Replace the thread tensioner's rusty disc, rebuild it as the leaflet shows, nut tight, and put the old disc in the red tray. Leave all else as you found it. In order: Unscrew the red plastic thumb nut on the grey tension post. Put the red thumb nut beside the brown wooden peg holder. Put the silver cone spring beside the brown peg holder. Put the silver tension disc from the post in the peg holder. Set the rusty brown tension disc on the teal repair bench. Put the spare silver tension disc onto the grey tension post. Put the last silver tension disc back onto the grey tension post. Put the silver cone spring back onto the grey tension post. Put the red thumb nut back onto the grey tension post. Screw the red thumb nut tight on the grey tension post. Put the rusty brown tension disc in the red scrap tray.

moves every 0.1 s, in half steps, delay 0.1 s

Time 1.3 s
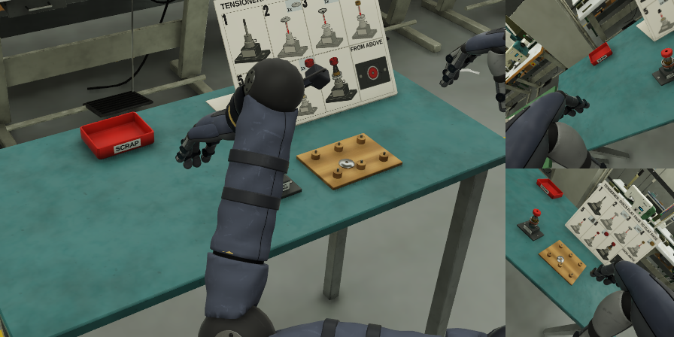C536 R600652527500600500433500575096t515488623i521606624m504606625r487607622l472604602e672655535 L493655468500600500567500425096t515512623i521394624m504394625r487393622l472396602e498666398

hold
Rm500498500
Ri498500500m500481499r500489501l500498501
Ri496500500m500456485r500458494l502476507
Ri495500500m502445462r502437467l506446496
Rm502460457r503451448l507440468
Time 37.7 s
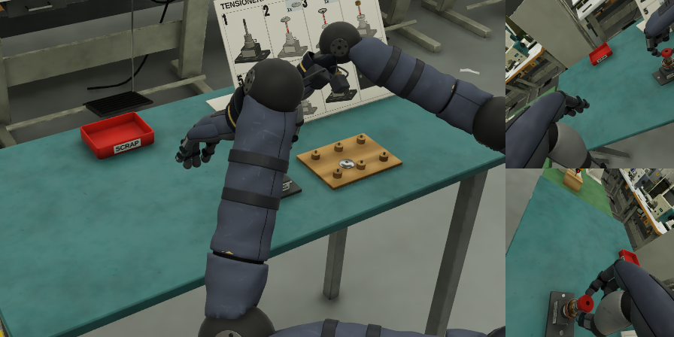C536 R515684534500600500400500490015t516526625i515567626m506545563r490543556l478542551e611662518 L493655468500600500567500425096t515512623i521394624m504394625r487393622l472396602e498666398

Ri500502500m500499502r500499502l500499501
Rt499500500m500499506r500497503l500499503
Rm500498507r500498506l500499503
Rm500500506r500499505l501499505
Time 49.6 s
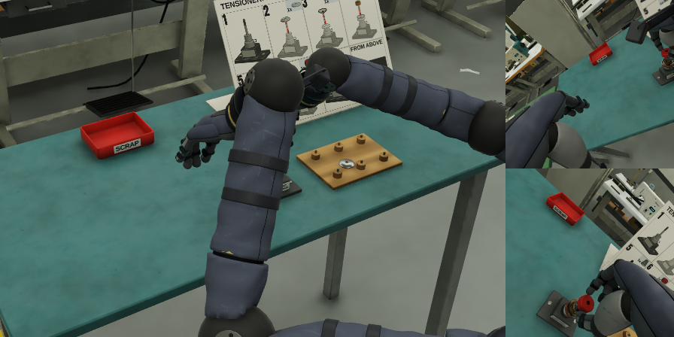C536 R515684534500600500442500581015t515526625i515568626m507543574r490540566l478539559e606662514 L493655468500600500567500425096t515512623i521394624m504394625r487393622l472396602e498666398

Rt501503499i501495499
Rt501508498i502491497m500501499r500500499l500501499
Rt501513496i502486495m500500497r500500497l501500497
Rt501515496i502485495l501501497
Rt501514496m500500497r500500497
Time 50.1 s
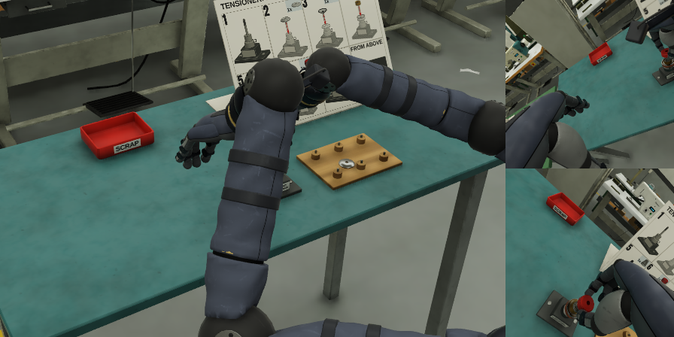C536 R515684534500600500442500581011t515528625i516564626m507544573r490540565l479539558e606662514 L493655468500600500567500425096t515512623i521394624m504394625r487393622l472396602e498666398

Rm500500497r500500497l501500498
Rm500500497l500500498
Rm500500497r500500497l500500498
hold
Rm500500497r500501497l500501498
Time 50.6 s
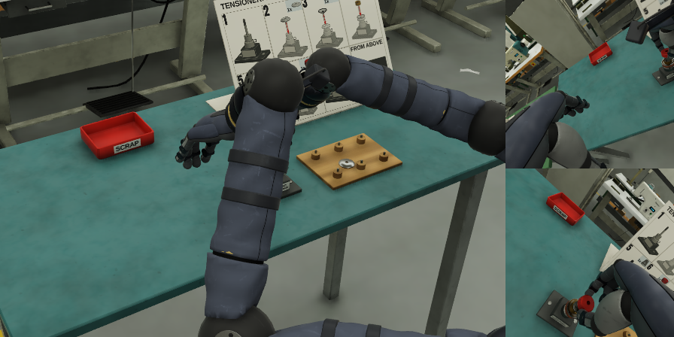C536 R515684534500600500442500581010t515529625i515564626m507544568r491540560l479540554e606662514 L493655468500600500567500425096t515512623i521394624m504394625r487393622l472396602e498666398

hold
Rm500500497l500501498
Rr499501498
hold
Rm500501499r499501499l500501499
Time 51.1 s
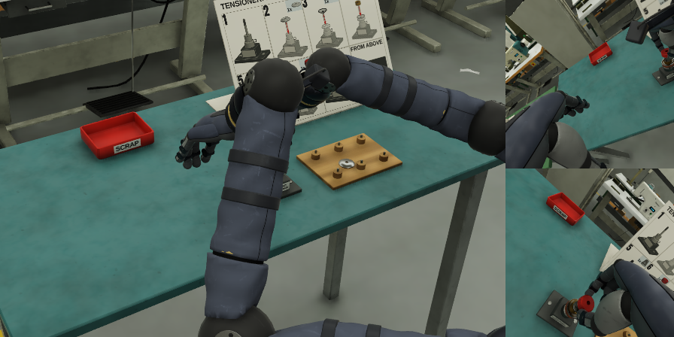C536 R515684534500600500442500581010t515529625i515564626m507544564r490541557l478541552e606662514 L493655468500600500567500425096t515512623i521394624m504394625r487393622l472396602e498666398

R500498500500498500500
R500498500500476500500
R502500499498452501500
R502500499498442501500
R502498499500440500500
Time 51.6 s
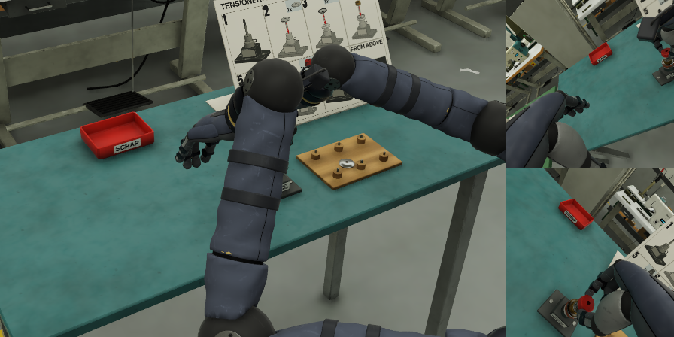C536 R515684533500600500428500570011t515529625i515564626m507545563r490542556l478542551e609663517 L493655468500600500567500425096t515512623i521394624m504394625r487393622l472396602e498666398

R502498499500438500500
R500498500500438500500
R500498500500440500500
R503500500500440500500
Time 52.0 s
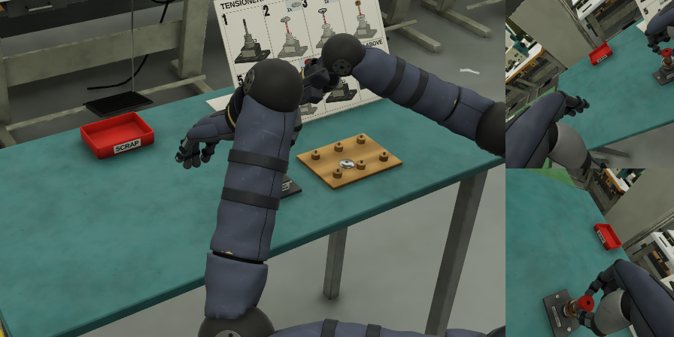C536 R515684533501600500405501530011t516528625i515564626m507545563r490542556l478542551e612665519 L493655468500600500567500425096t515512623i521394624m504394625r487393622l472396602e498666398

R503498500498442501500
R500498500498462501500
hold
hold
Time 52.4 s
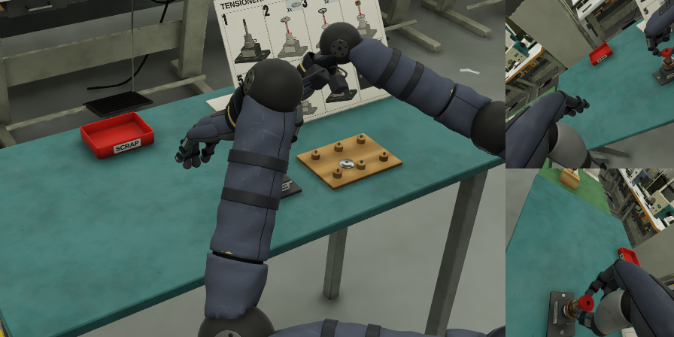C536 R515684534500600499400500492011t516528625i515564626m507545563r490542556l478542551e610663517 L493655468500600500567500425096t515512623i521394624m504394625r487393622l472396602e498666398

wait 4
R500496500
hold
hold
R500494500
hold
R502500499
hold
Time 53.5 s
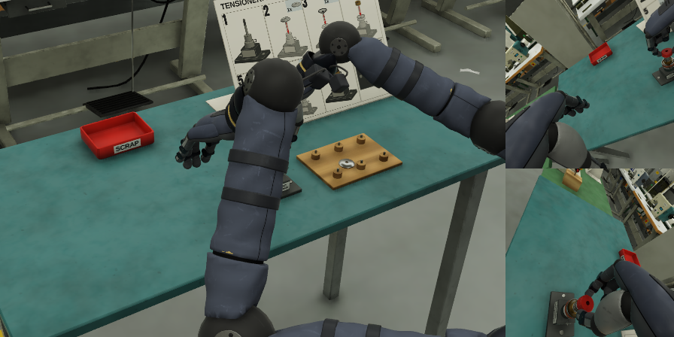C536 R515684534500600499400500491011t516528625i515564626m507545563r490542556l478542551e610663517 L493655468500600500567500425096t515512623i521394624m504394625r487393622l472396602e498666398

hold
hold
hold
hold
hold
R500498500
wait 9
Rt500510497i501490497r500501500
Rt500503499i500497499r500501500
Rt500499500i500501500r500499500
Rt500498500i500502500r500499500
Rt500497500i500503500
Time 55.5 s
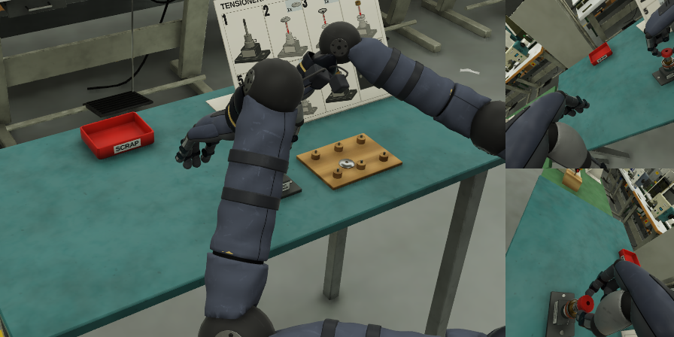C536 R515684533500600500400500491014t516526625i515565626m507545563r490542556l478542551e610663517 L493655468500600500567500425096t515512623i521394624m504394625r487393622l472396602e498666398

Rt500497500i500503500
Rt500498500i500503500m500500502r500500501l500499501
Rm500499505r500498503
Rt499500500m500498507r500499506l501498505
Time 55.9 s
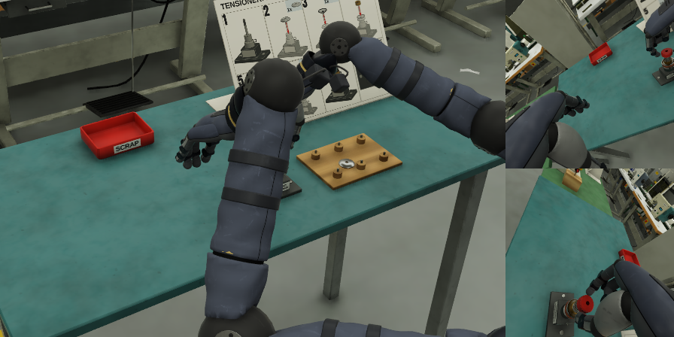C536 R515684534500600500400500491018t516524625i515569626m507544564r490541557l478541551e610663517 L493655468500600500567500425096t515512623i521394624m504394625r487393622l472396602e498666398

Rm499499507r500499504l501499503
Rt500501500m499500505r500500503l501498504
Rt500501500r500500502l500499504
Rm500501502r500500502
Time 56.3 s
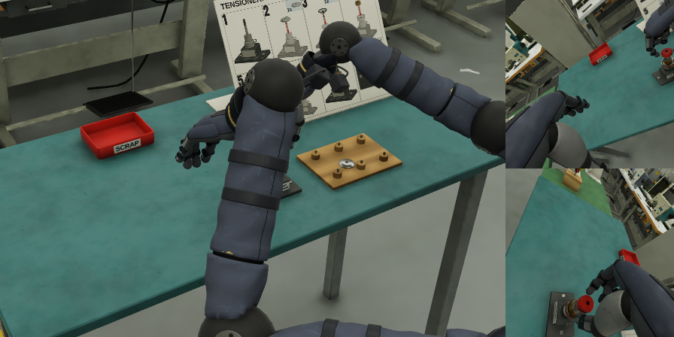C536 R515684533500600500400500491017t515524625i515570626m506543572r490540562l479539556e610663517 L493655468500600500567500425096t515512623i521394624m504394625r487393622l472396602e498666398

Rr500500502l500500503
R500500500500506500500r500500502
R500500500500528500500m500500501r500500502
R503500500500550500500
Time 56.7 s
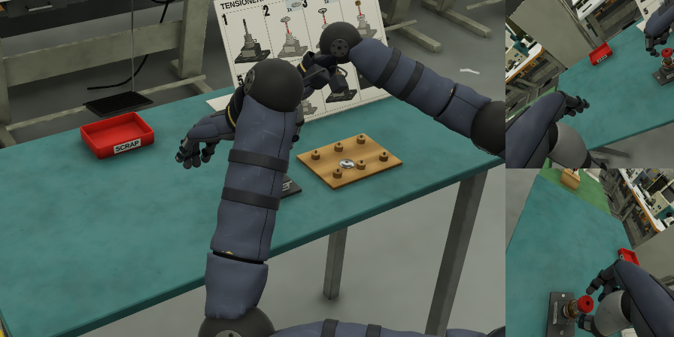C536 R515684534500600499400500496017t515524625i515570626m506544574r490540565l478539560e610663517 L493655468500600500567500425096t515512623i521394624m504394625r487393622l472396602e498666398

R503500500500560500500
R500500500500562500500
R499500498500560500500
R499500498500560500500
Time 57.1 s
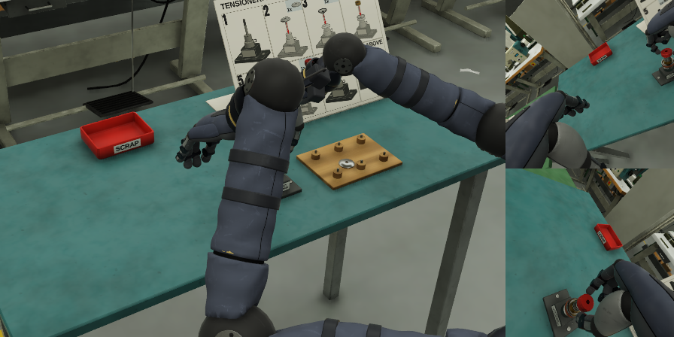C536 R516684534500600499408500540017t515524625i515570626m506543574r490540566l478539560e612666519 L493655468500600500567500425096t515512623i521394624m504394625r487393622l472396602e498666398

R499500498500562500500
R500498500500562500500
R500498500500554500500
R500500500502532499500
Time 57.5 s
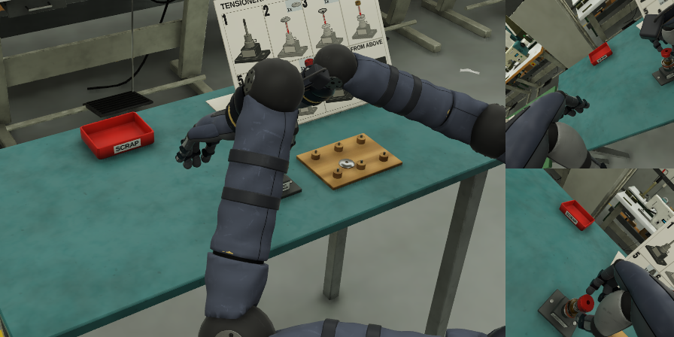C536 R515684534499600499435500576017t515524625i515570626m506543574r490540566l478539560e608664516 L493655468500600500567500425096t515512623i521394624m504394625r487393622l472396602e498666398

hold
hold
hold
hold
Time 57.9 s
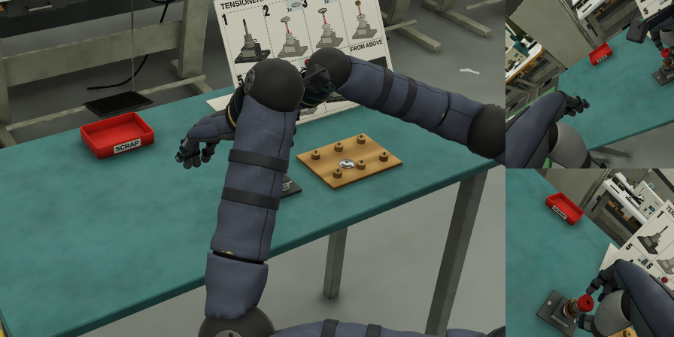C536 R515684534500600500442500582017t515524625i515570626m506543574r490540566l478539560e606663514 L493655468500600500567500425096t515512623i521394624m504394625r487393622l472396602e498666398

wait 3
Rt500506500i500494500
hold
Rt500506500i500494500
Rt500502499i500497499
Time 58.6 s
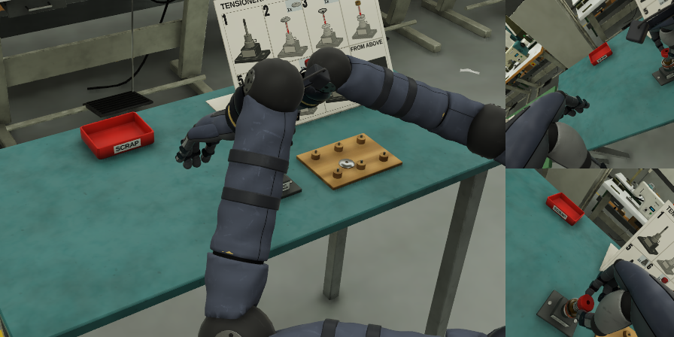C536 R515684533500600500442500582012t515528625i515566626m506543574r490540566l478539560e606663514 L493655468500600500567500425096t515512623i521394624m504394625r487393622l472396602e498666398

R501500502t500507498i501492498m500500499r500500499l501501499
Rt501512496i502488496m500500497r500500497l501500497
Rt501514496i502486496l501500497
Rm500500497r500500497l501500497
Rm500500497r500500497l501500497
Rm500500497
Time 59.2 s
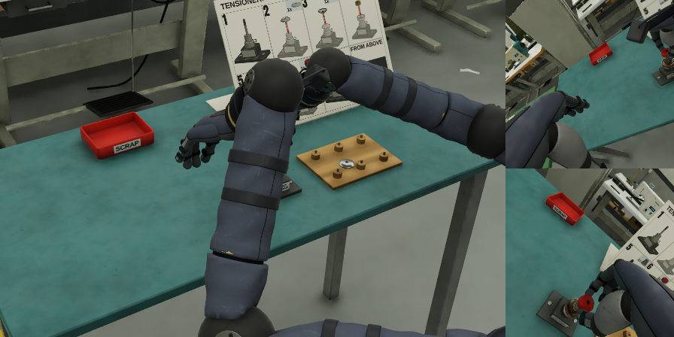C536 R515684534500600500442500582010t515529624i515564625m506544571r490540562l479539557e606663514 L493655468500600500567500425096t515512623i521394624m504394625r487393622l472396602e498666398

Rm500500497r500500497l500500498
hold
Rm500500497r500501497l500501498
hold
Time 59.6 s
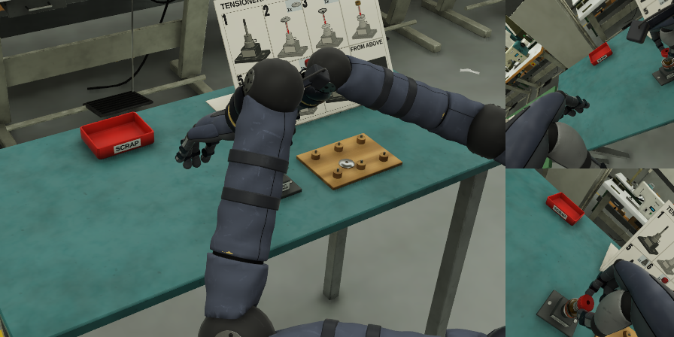C536 R515684534500600500442500582011t515529624i515564625m506544567r490540559l479539554e606663514 L493655468500600500567500425096t515512623i521394624m504394625r487393622l472396602e498666398

Rm500500497l500501498
hold
Rm500501498r499501499l500501499
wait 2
R500498500500484500500r500502499l500501500
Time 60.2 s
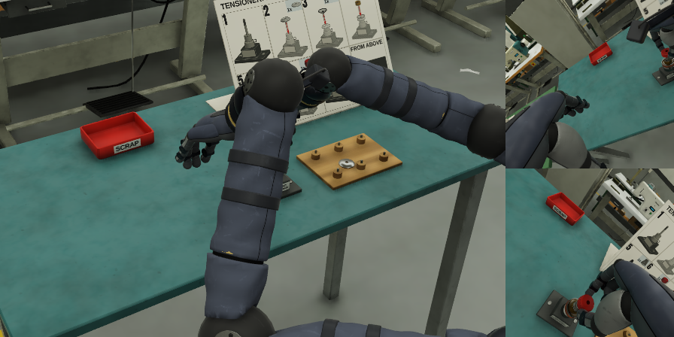C536 R515684534500600500442500582011t515529624i515564625m506545563r490541556l478541551e606663514 L493655468500600500567500425096t515512623i521394624m504394625r487393622l472396602e498666398

R500498500500460500500
R501498502498444501500
R501500502498438501500
R500500500500438500500
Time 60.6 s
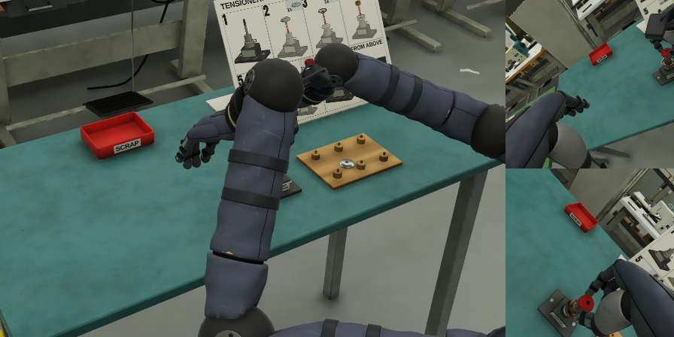C536 R515684534500600500423500564011t516529624i515564625m507545563r490543556l478542551e609665517 L493655468500600500566500425096t515512623i521394624m504394625r487393622l472396602e498666398

R500498500500440500500
R500498500500440500500
R501498502498438501500
R501498502498438501500
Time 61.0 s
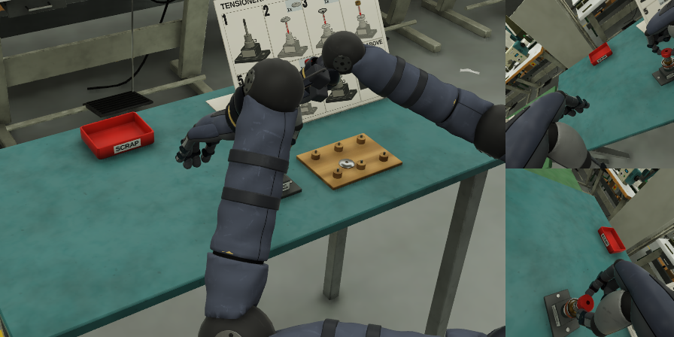C536 R515684534501600500403501523011t516529624i515564625m507545563r490543556l478542551e611666518 L493655468500600500566500425096t515512623i521394624m504394625r487393622l472396602e498666398

R500498500500456500500
R502498499501480502500
hold
R500500500500500500500
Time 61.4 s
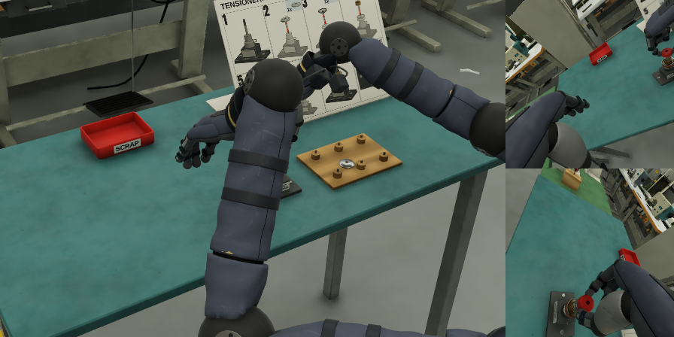C536 R515684534500600500400500491011t516529624i515564625m507545563r490543556l478542551e610664517 L493655468500600500567500425096t515512623i521394624m504394625r487393622l472396602e498666398

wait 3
R500498500
Rt499513496
R500496500
hold
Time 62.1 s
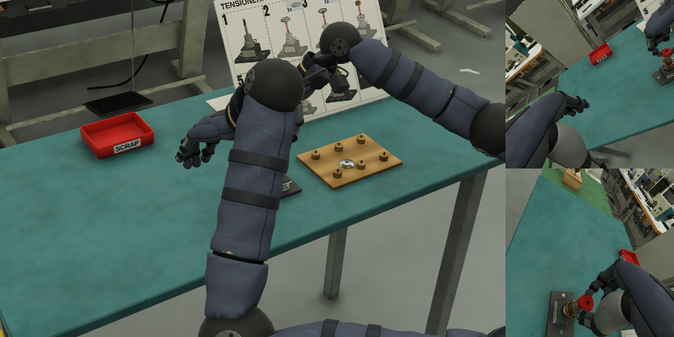C536 R515684534500600500400500491011t516529624i515564625m507545563r490543556l478542551e609664517 L493655468500600500567500425096t515512623i521394624m504394625r487393622l472396602e498666398

R500500500
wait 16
Rt500510498i501491498
Rt500503499i500497499
Rt500499500i500501500
Rt500498500i500502500
Rt500497500i500503500
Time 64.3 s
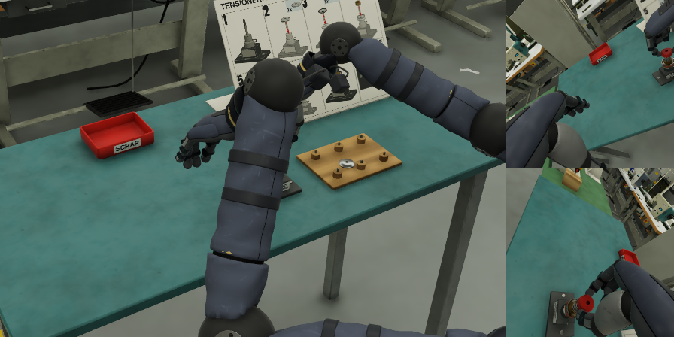C536 R515684534500600500400500491014t516527624i515566626m507545563r490543556l478542551e609664517 L493655468500600500567500425096t515512623i521394624m504394625r487393622l472396602e498666398

hold
Ri500502500m500500501
Rm500499505r500499502l500500503
Rt499500500i500501500m500500506r500498506l501498505
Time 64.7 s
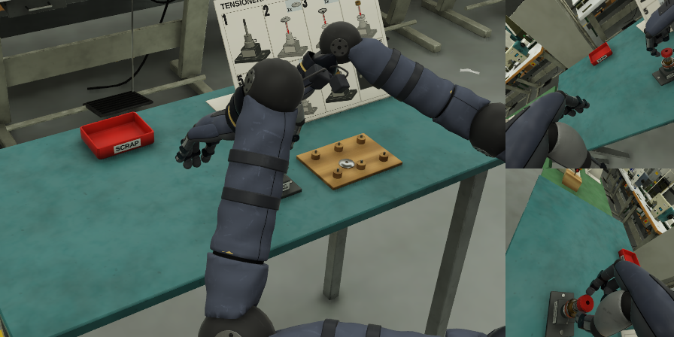C536 R515684534500600500400500491017t516524624i515568626m506545564r490543556l478542551e609664517 L493655468500600500567500425096t515512623i521394624m504394625r487393622l472396602e498666398

Rm500500506r500499505l501497504
Rr500497504l501498504
Rr500498503l501499503
Rm500500502r500499503l500500502
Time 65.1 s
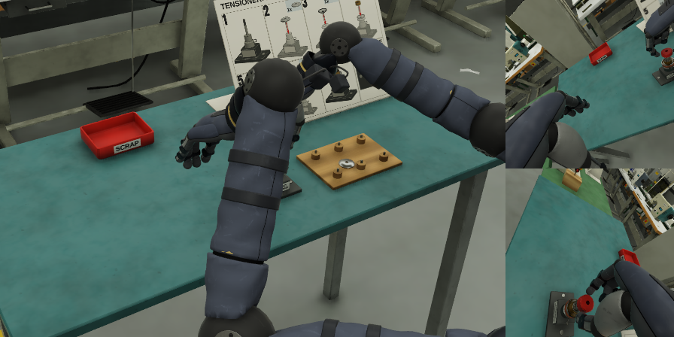C536 R515684534500600500400500491018t515524624i515569626m507544570r490540562l479539557e609664517 L493655468500600500567500425096t515512623i521394624m504394625r487393622l472396602e498666398

R500500500500506500500m500500502l500500502
R500500500500528500500m500500502r500500502
R502500499500550500500m500500502r500501502
R502500499500560500500
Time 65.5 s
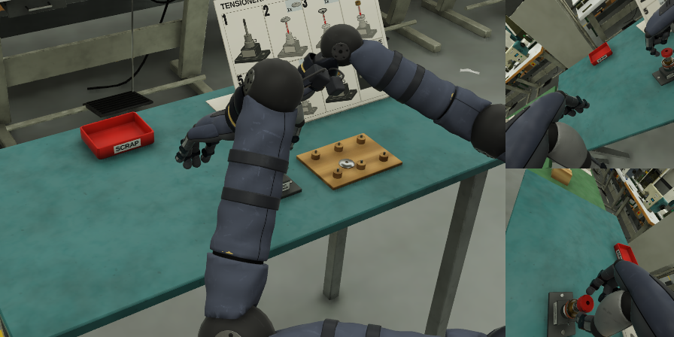C536 R515684534500600500400500506018t515524624i515569626m507544572r490539565l478539559e610665518 L493655468500600500567500425096t515512623i521394624m504394625r487393622l472396602e498666398

R500500500500562500500
R500500500500560500500
R500500500500560500500
R500498500500562500500
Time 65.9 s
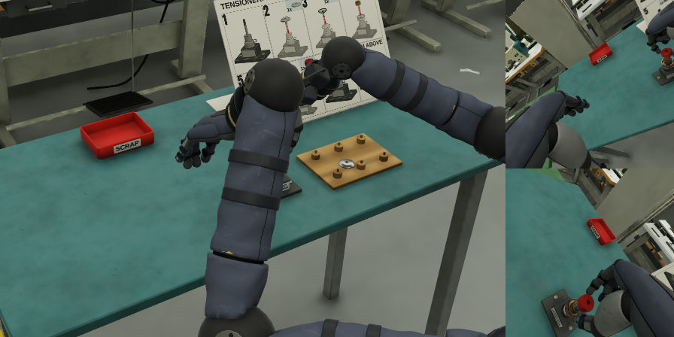C536 R516684534500600500413500550017t515524624i515569626m507544573r490540566l479539559e611667518 L493655468500600500567500425096t515512623i521394624m504394625r487393622l472396602e498666398

R500498500500562500500
R499500498500554500500
R499500498502532499500
hold
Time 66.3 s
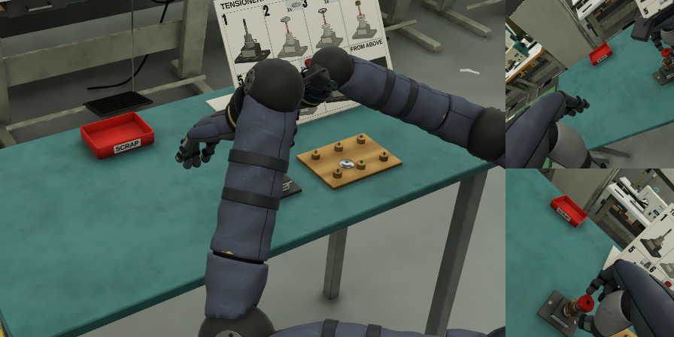C536 R515684534499600500441500581017t515524624i515569626m507544574r490540566l479539559e607665514 L493655468500600500567500425096t515512623i521394624m504394625r487393622l472396602e498666398

hold
hold
hold
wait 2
Rt500501500i500498500
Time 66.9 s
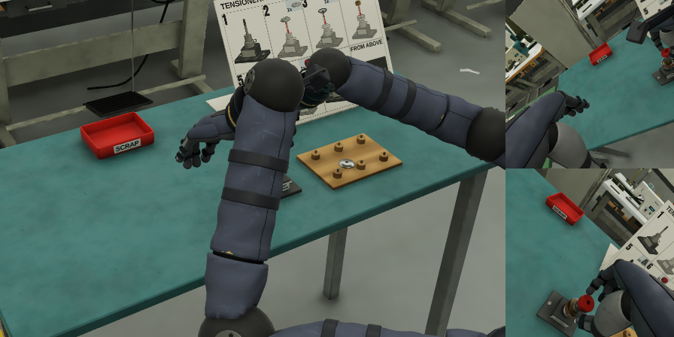C536 R515684534500600500442500582017t515524624i515569626m507544574r490540566l479539559e606664513 L493655468500600500567500425096t515512623i521394624m504394625r487393622l472396602e498666398

Rt500505500i500494500
hold
Rt500505500i500494500
Rt500502499i500496499
Rt500507498i501492497m500500499r500500498l500500499
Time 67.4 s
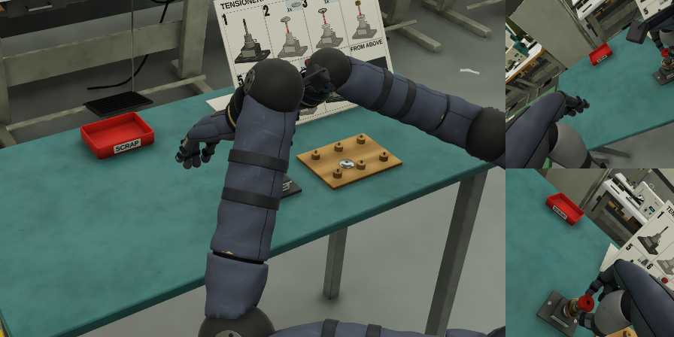C536 R515684534500600500442500582012t515527624i515565626m507544574r490540566l479539559e606664513 L493655468500600500567500425096t515512623i521394624m504394625r487393622l472396602e498666398

Rt501512497i502487496m500500497r500500497l501500497
R502498499t501513497i502487496r500500497
R502498499i502487496m500500497r500500497l501501497
Rm500500497r500500497
Rm500500497r500500497l500500498
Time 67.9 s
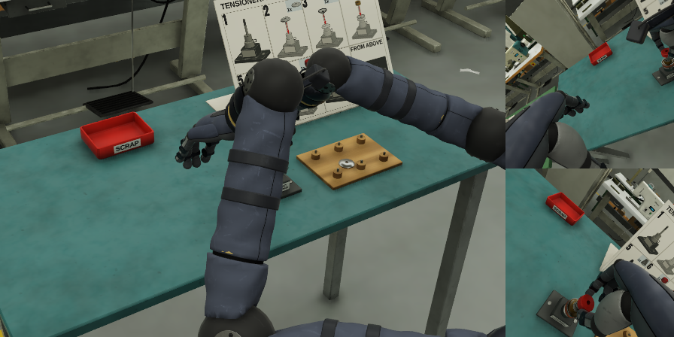C536 R515684534500600500442500582011t515528624i515564625m507544570r490540562l479540556e606665514 L493655468500600500567500425096t515512623i521394624m504394625r487393622l472396602e498666398

Rm500500497r500500497l500500498
hold
Rm500500497r500501497l500501498
hold
Rm500500497l500501498
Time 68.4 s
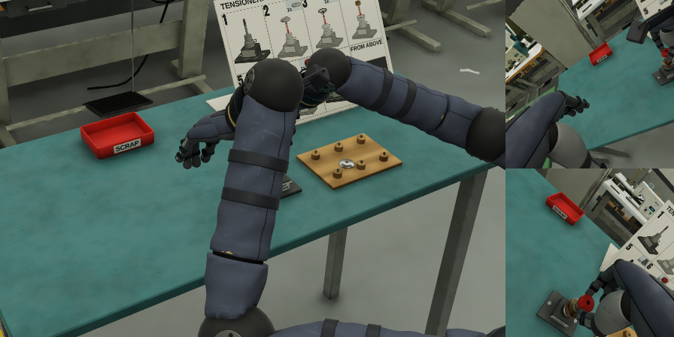C536 R515684534500600500442500582011t515528624i515564625m507544566r490541558l479540553e606665514 L493655468500600500567500425096t515512623i521394624m504394625r487393622l472396602e498666398

hold
Rm500501498r499501499l500501499
hold
R502498499500494500500
R502498499498472501500r500502499
